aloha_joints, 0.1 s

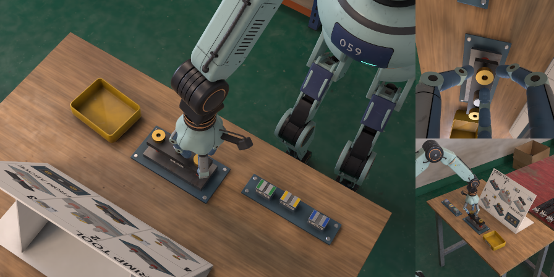R joints 15 41 93 3 38 1, 507 -145 85, 0 0 -100, 95 -33 0, 38, tips 0 -27 147, 23 14 146, -23 13 147. Torso joints 280. Base. Camera 996 180 1191, -42 -26 -87, -54 84 1
[0.266, 0.721, 1.624, 0.057, 0.665, 0.023, 0.27, 0.000, -0.027, 0.147, 0.023, 0.014, 0.146, -0.023, 0.013, 0.147, 0.280, 0.000, 0.000, 0.000]

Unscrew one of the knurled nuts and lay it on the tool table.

[0.265, 0.720, 1.624, 0.053, 0.666, 0.547, 0.27, 0.000, -0.026, 0.147, 0.024, 0.014, 0.146, -0.023, 0.013, 0.147, 0.280, 0.000, 0.000, 0.000]
